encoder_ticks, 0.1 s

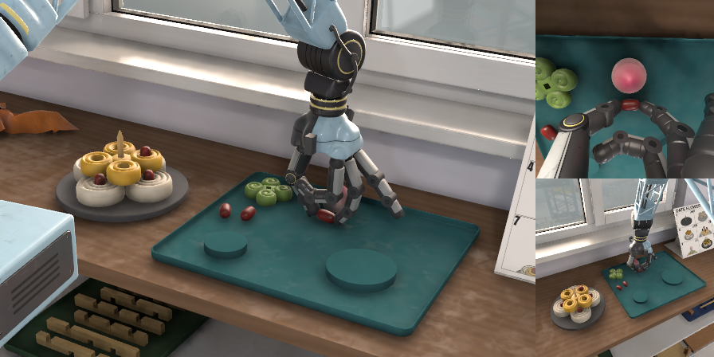R joints 11 53 -11 90 15 38 71, 761 -226 33, 0 0 -100, -17 -99 0, 29, tips 0 -17 175, 30 125 156, 0 35 180, -30 -25 119. Torso joints 522. Camera -548 -597 716, 85 31 -42, 35 -94 2
2168,2654,1924,3071,2214,2484,2855,29,0,-17,175,30,125,156,0,35,180,-30,-25,119,522

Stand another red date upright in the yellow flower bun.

2168,2652,1921,3075,2216,2484,2860,14,0,-10,172,30,125,156,0,27,179,-30,-25,119,522
